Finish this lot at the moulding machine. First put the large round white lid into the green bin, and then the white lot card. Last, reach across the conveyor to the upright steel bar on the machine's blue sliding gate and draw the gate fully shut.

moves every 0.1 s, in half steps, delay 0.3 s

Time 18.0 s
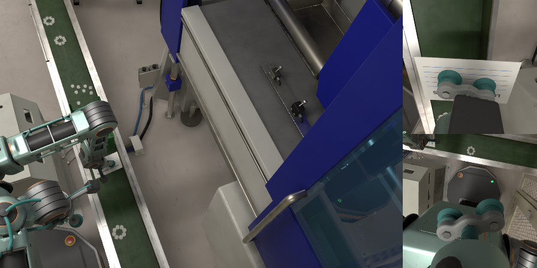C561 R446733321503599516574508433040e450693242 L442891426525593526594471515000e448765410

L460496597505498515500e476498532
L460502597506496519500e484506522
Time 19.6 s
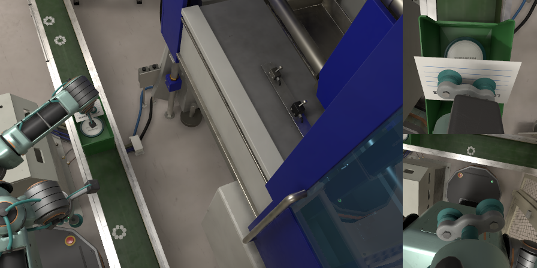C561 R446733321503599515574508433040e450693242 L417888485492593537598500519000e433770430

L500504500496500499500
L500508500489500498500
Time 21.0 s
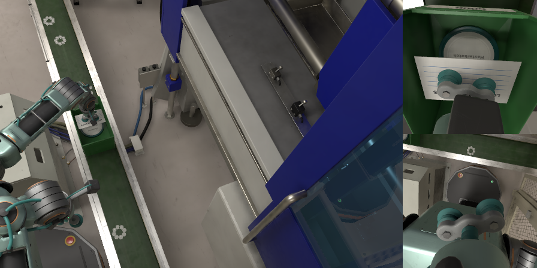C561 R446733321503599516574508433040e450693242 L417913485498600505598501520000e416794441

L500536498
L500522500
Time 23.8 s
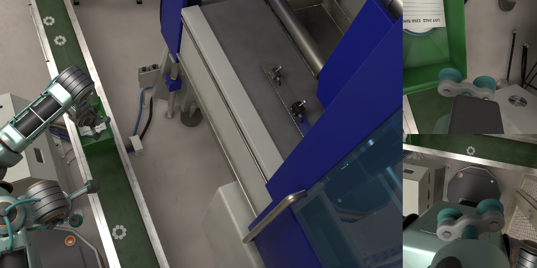C561 R446733321503599515574508433040e450693242 L440875463535585538591459508040e432753428

L567448432496508482500
L567450434496508482500
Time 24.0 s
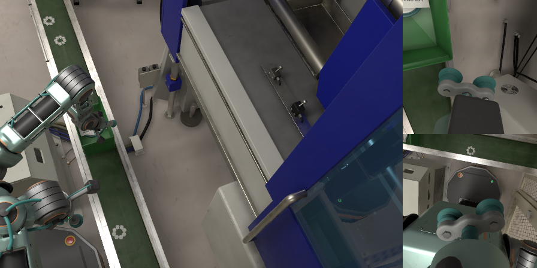C561 R446733321503599515574508433040e450693242 L445871457540584537589455507040e432751426

L567450434496508480500e509464465
L567450434496508480500
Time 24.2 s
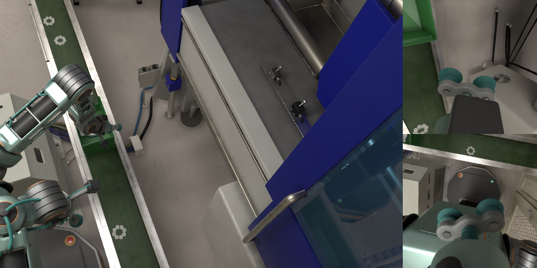C561 R446733321503599515574508433040e450693242 L455863448548581534585447504040e433743421

L567448434496508482500
L567450434496508482500
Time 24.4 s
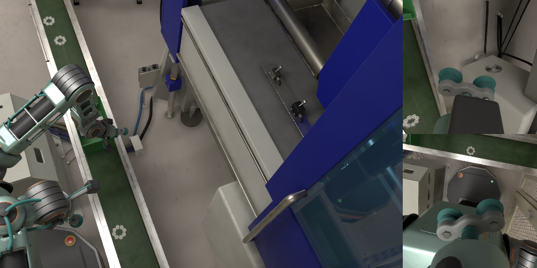C561 R446733321503599515574508433040e450693242 L460859442553578532582443503040e434741419

L567450432496510482500
L565450434496508482500
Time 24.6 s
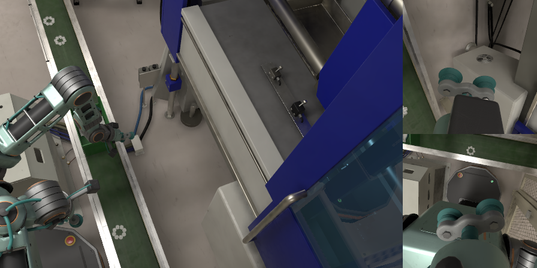C561 R446733321503599515574508433040e450693242 L470852433561574529577436501040e435735412

L567448434496508480500
L567448432496508482500e507474451
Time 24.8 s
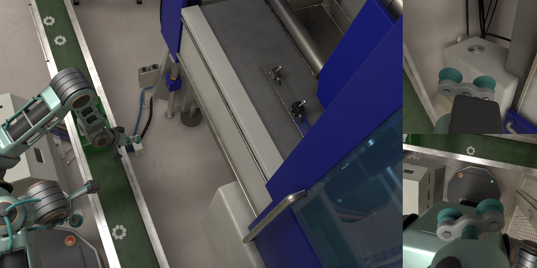C561 R446733321503599515574508433040e450693242 L477847426567570525573431499040e436731408

L567448432496508482500e509476447
L567448432496508482500e506480454
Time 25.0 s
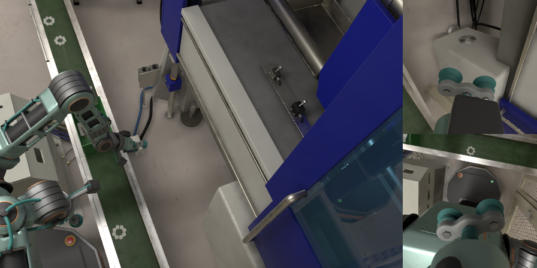C561 R446733321503599515574508433040e450693242 L485841418572565522567426499040e437728403

L565450434496508482500e504482456
L567448434496508480500e504484456
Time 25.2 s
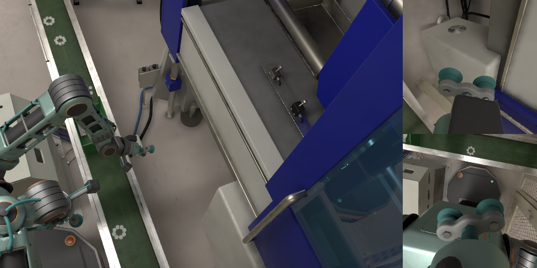C561 R446733321503599515574508433040e450693242 L491836413576562520564423498040e437726400

L565450434496508482500e503488460
L565448434496508482500e503490460
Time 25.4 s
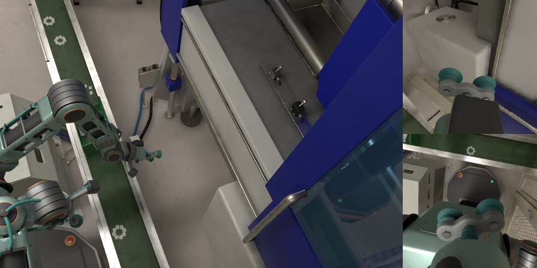C561 R446733321503599515574508433040e450692242 L498831405580557517558419497040e438724394

L565448434496508482500
L567448432498508480500
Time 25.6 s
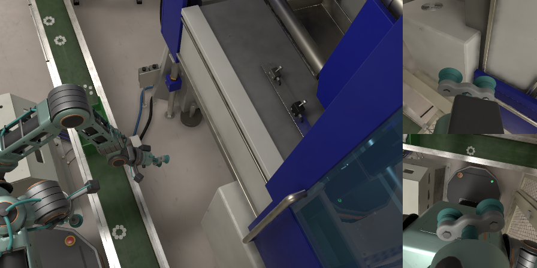C561 R446733321503599515574508433040e450693242 L508824396586550513551414497040e439721387

L567448432498508480500
L565450434496508482500
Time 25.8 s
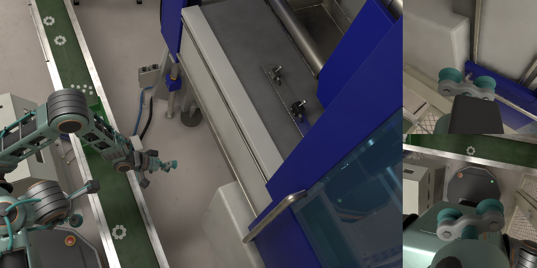C561 R446733321503599515574508433040e450693242 L513819391588546510547412497040e439721385

L565450434496508482500
L565450432496510482500e510512498
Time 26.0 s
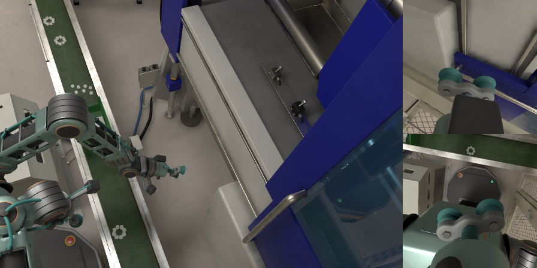C561 R446733321503599515574508433040e450693242 L523812381592538507538408496040e440720379

L565450434496508482500e511514502
L566448436496508480500
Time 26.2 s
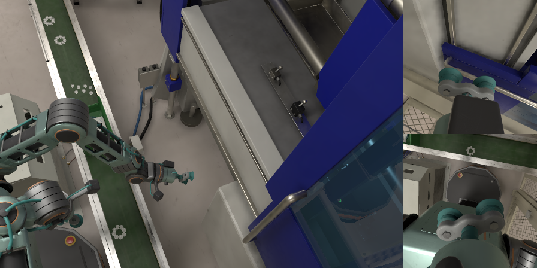C561 R446733321503599515574508433040e450693242 L530806374595532503532405496040e441721376

L565448432496508480500e518522490
L565448432498508482500e520528500
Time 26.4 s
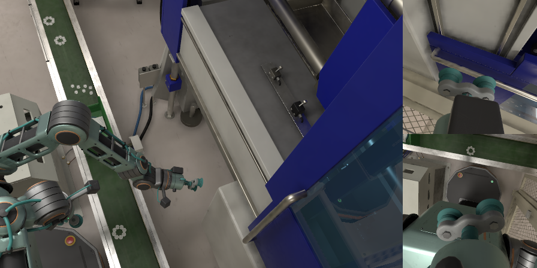C561 R446733321503599515574508433040e450693242 L538801366597526500526403497040e442722376

L566450436498508482500e523532491
L564452436496508482500e525538494
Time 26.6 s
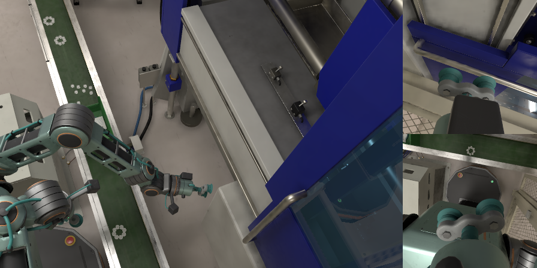C561 R446733321503599515574508433040e450693242 L543796361598520497520402497040e443723375

L557456442496508484500e523536493
L547462453497506486500e521534491
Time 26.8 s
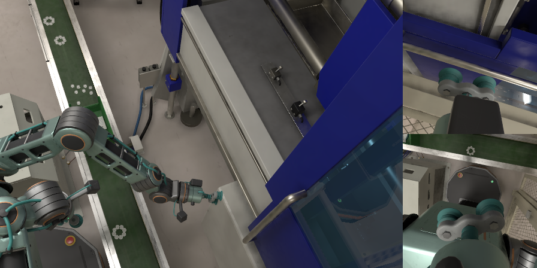C561 R446733321503599515574508433040e450693242 L553789352599512494512401498040e446728374

L531474464498504490500e516528496
L520486479499504494500e511520502
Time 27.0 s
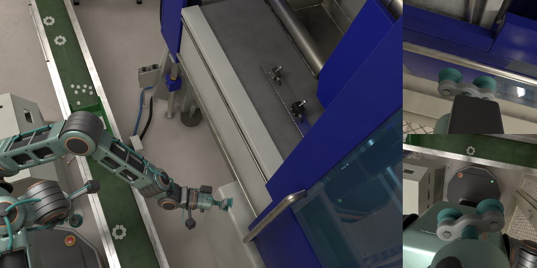C561 R446733321503599515574508433040e450693242 L558785346599507491507400499040e448730374

L510492492499502496500e507512503
hold
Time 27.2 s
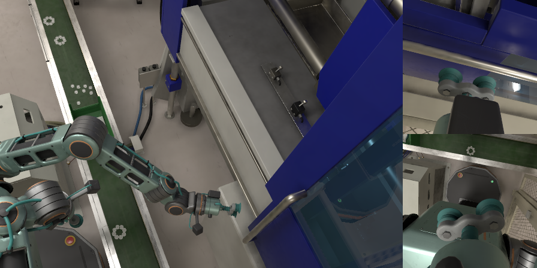C561 R446733321503599516574508433040e450693242 L563782341599503489503400500040e450734373

hold
hold
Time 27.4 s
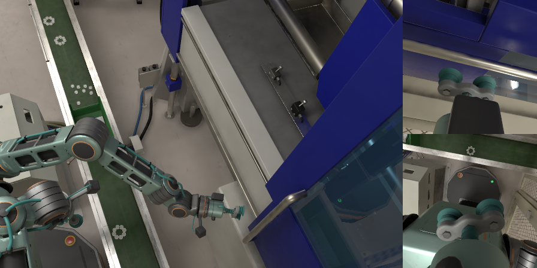C561 R446733321503599516574508433040e450692242 L565780340599501488501400500040e451736373

L505500493
L511500485
L518500471e512524489
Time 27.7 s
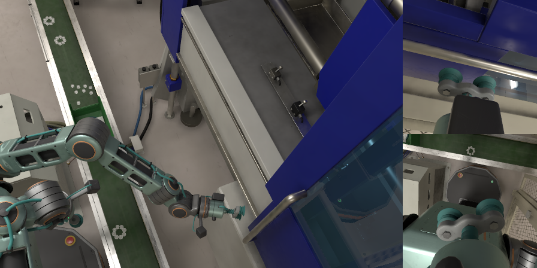C561 R446733321503599515574508433040e450692242 L565780340599500488500400500040e452737373

L526500461e518538490
L535500455e521552485
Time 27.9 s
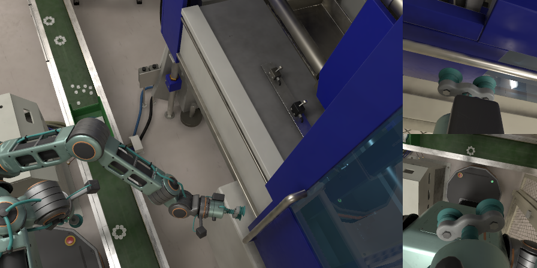C561 R446733321503599515574508433040e450692242 L565780338599500488500400500040e452738372

L540498452e522560479
L541500462e519560475
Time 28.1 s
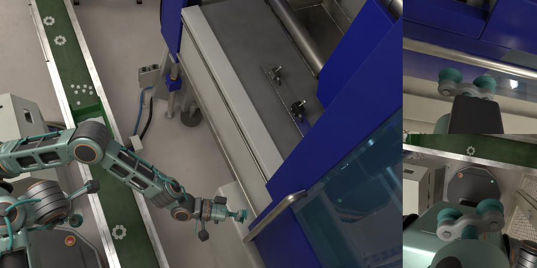C561 R446733321503599515574508433040e450693242 L567780336599500488500400500040e453740372

L539500473502502500500e516554470
L538500485e512552471
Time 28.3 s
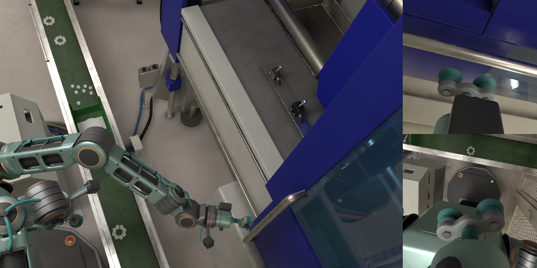C561 R446733321503599515574508433040e450693242 L571780331599500488500400500040e456745370

L536498494500502498500e511554475
L531500501
